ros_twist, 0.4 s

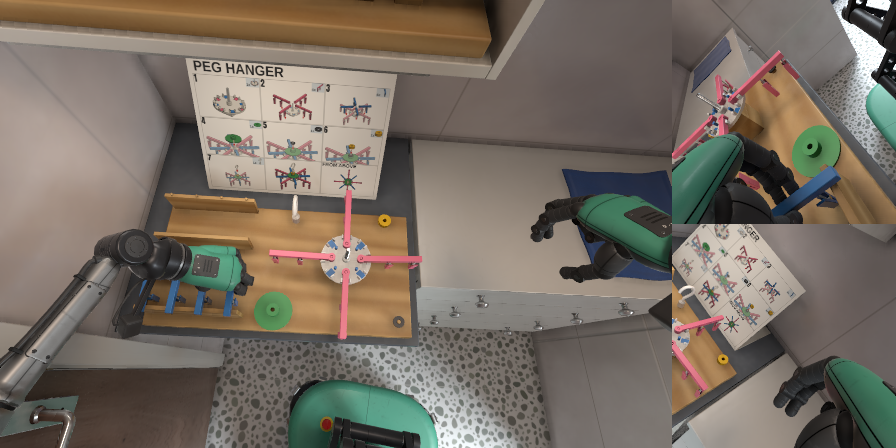R 452 -68 348, -1 -1 -100, 87 50 -2, 40, tips 15 19 124, 23 74 125, 7 74 125, -10 41 66, -22 39 60. L 367 408 96, 6 2 -100, -14 99 1, 10, tips 15 -34 125, 24 -60 125, 7 -59 126, -10 -40 66, -21 -39 59. Base. Camera 256 215 747, 40 2 -92, 18 -98 6

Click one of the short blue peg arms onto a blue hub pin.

right_twist: {linear: {x: 0.000, y: 0.000, z: 0.000}, angular: {x: 0.00, y: 0.00, z: 0.00}}
right_gripper: {position: 0.040}
right_thumb: {thumb_x: 0.000, thumb_y: 0.000, thumb_z: 0.000}
right_index: {index_x: 0.000, index_y: 0.000, index_z: 0.000}
right_middle: {middle_x: 0.000, middle_y: 0.000, middle_z: 0.000}
right_ring: {ring_x: 0.000, ring_y: 0.000, ring_z: 0.000}
right_little: {little_x: 0.000, little_y: 0.000, little_z: 0.000}
left_twist: {linear: {x: 0.000, y: 0.000, z: 0.000}, angular: {x: 0.00, y: 0.00, z: 0.00}}
left_gripper: {position: 0.000}
left_thumb: {thumb_x: 0.005, thumb_y: -0.043, thumb_z: -0.017}
left_index: {index_x: -0.005, index_y: 0.017, index_z: -0.007}
left_middle: {middle_x: -0.002, middle_y: 0.018, middle_z: -0.011}
left_ring: {ring_x: 0.000, ring_y: 0.000, ring_z: -0.007}
left_little: {little_x: -0.001, little_y: 0.000, little_z: -0.008}
cmd_vel: {linear: {x: 0.000, y: 0.000}, angular: {z: 0.000}}
